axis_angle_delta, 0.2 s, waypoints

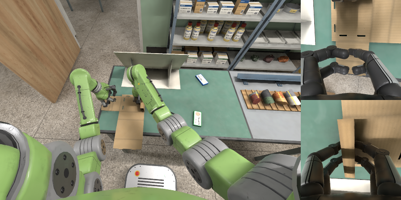R 530 87 885, 0 -6 -100, -3 100 -6, 18, tips 18 -21 146, 18 13 145, -18 13 145, -18 -20 145. L 504 253 934, 18 -33 -93, -98 -5 -17, 0, tips 0 0 147, 18 -11 108, -18 -11 108, -18 11 108. Base. Head 4 58. Camera 103 7 1596, 53 4 -85, 7 -100 0

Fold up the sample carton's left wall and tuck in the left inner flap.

right position: -1.3 1.9 0.0; rotation: -0.86 0.00 0.52 1.9; gripper: 0.3; thumb: 0.0 0.6 -0.2; index: 0.0 -0.8 -0.3; middle: 0.0 -1.1 -0.4; ring: 0.0 0.9 -0.3
left position: -0.1 2.0 0.0; rotation: 0.12 -0.21 -0.97 16.7; thumb: 0.1 0.0 0.0; index: 0.0 0.0 0.0; middle: 0.0 0.0 0.0; ring: 0.0 0.0 0.0
base: 0.0 0.0 0.0
